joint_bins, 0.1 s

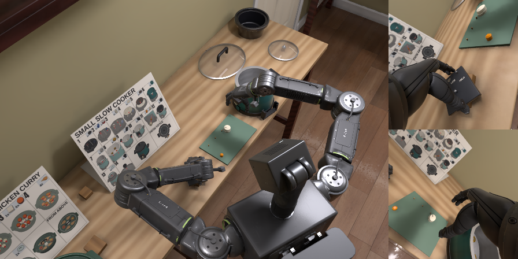R joints 100 56 -93 103 85 -58 20, 562 -200 200, 0 0 -100, 87 50 0, 70, tips 13 -2 104, 20 81 105, 6 81 106, -9 34 55, -19 34 49. L joints 93 30 -116 122 40 -71 97, 458 49 36, 0 5 -100, -99 17 1, 81, tips 12 11 103, 21 -84 106, 6 -85 105, -8 -36 47, -19 -35 43. Torso joints 734. Base. Camera -250 439 1399, 53 -29 -80, -48 -88 0

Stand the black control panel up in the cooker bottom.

128 128 128 128 128 128 128 223 128 128 128 128 128 128 128 128 128 128 128 128 128 128 128 132 132 129 129 132 135 116 255 128 128 128 128 127 127 128 126 128 128 127 129 128 129 129 128 128 128 128
